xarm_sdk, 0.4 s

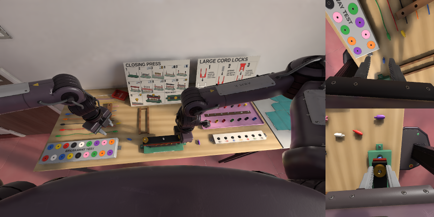R 325 -102 123, 0 0 -100, -99 -11 0, 28. L 366 274 156, 0 0 -100, 90 -43 0, 42. Base. Head -2 56. Camera 127 -1 690, 55 -2 -83, -3 -100 0
right.set_servo_cartesian([325.2, -102.0, 123.0, -179.9, 0.0, -83.7])
right.set_gripper_position(218)
left.set_servo_cartesian([366.0, 273.9, 156.5, 180.0, 0.3, 64.7])
left.set_gripper_position(327)
base.move(0.0, 0.0, 0.0)
head.move(-1.6, 56.2)

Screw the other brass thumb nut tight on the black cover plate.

right.set_servo_cartesian([325.1, -102.5, 122.5, -179.9, 0.1, -99.3])
right.set_gripper_position(304)
left.set_servo_cartesian([365.8, 273.7, 156.7, 180.0, 0.2, 64.7])
base.move(0.1, -0.1, 0.0)
head.move(-1.7, 56.2)
